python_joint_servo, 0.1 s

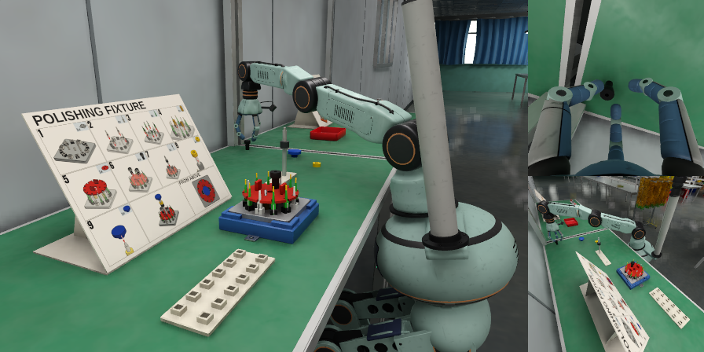R joints 31 58 16 6 93 -112, 593 -345 59, 3 -2 -100, 14 99 -2, 42, tips 0 -29 146, 26 14 147, -25 14 146. Torso joints 102. Base. Camera -66 1028 347, 38 -88 -29, -92 -40 0
arm.servo_j([0.540, 1.018, 0.280, 0.106, 1.617, -1.951])
arm.gripper.move(0.042)
arm.move_thumb(0.000, -0.029, 0.146)
arm.move_index(0.026, 0.014, 0.147)
arm.move_middle(-0.025, 0.014, 0.146)
torso.move(0.102)
base.move(0.000, 0.000, 0.000)

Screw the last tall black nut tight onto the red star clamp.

arm.servo_j([0.540, 0.970, 0.380, 0.111, 1.505, -1.992])
arm.move_index(0.026, 0.015, 0.147)
arm.move_middle(-0.025, 0.014, 0.147)
